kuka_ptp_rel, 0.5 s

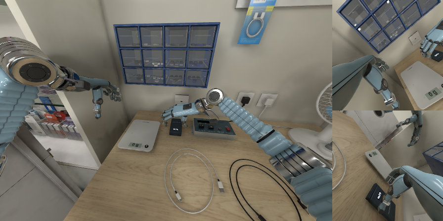R joints 71 37 -39 75 93 -66 -57, 627 31 58, 26 0 -97, 0 100 0, 90, tips 16 36 127, 25 142 128, 6 142 128, -11 143 122, -27 145 106. L joints 42 67 13 125 63 -102 36, 514 299 214, 0 0 -100, -100 0 0, 108, tips 16 -23 126, 25 -155 127, 6 -155 127, -11 -156 122, -28 -156 103. Torso joints 305. Camera 164 14 433, 84 13 -53, 15 -99 0

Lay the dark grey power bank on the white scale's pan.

R: PTP_REL {A1 1.11, A2 -3.40, A3 0.22, A4 -9.05, A5 1.23, A6 -0.36, A7 -6.37}
R: GRIP(90.5)
